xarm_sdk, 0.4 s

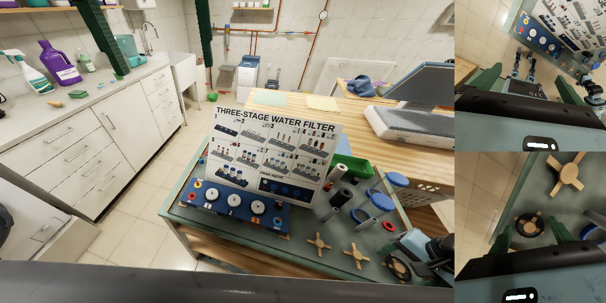R 245 -460 880, 0 0 -100, 86 51 0, 75. L 381 103 1335, -4 -8 -100, 12 -99 7, 110. Base. Head 3 45. Camera 151 4 1393, 71 4 -71, 5 -100 0
right.set_servo_cartesian([244.8, -459.8, 879.6, -179.9, -0.1, 121.0])
right.set_gripper_position(576)
left.set_servo_cartesian([380.7, 103.2, 1334.9, 175.7, 3.1, 6.5])
left.set_gripper_position(850)
base.move(0.0, 0.0, 0.0)
head.move(3.0, 44.9)

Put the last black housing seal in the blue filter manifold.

right.set_servo_cartesian([244.6, -459.8, 879.8, -179.9, -0.1, 121.0])
right.set_gripper_position(360)
left.set_servo_cartesian([380.4, 103.3, 1335.2, 175.7, 3.1, 6.5])
base.move(-0.3, -0.1, 0.0)
